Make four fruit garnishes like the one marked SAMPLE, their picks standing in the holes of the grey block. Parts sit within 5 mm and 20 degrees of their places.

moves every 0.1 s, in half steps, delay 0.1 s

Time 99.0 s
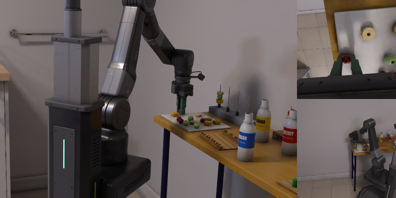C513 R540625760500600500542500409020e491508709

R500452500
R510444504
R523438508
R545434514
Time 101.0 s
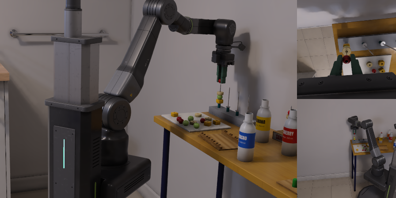C513 R583596775500600500540500408020e511519719

hold
R498500499
R498502499
R498506499
R497510498
R497512498
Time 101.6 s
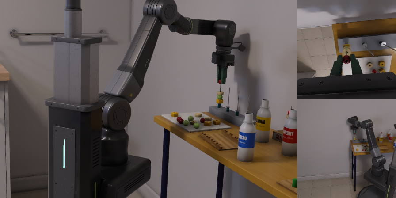C513 R583598775500600500540500408020e511519719

R498514499
R497518501
R497520501
R498522499
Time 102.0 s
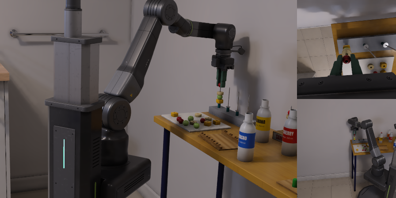C513 R583602775500600500540500408020e512520720

R498520499
R498516499
R498508499
R499504497
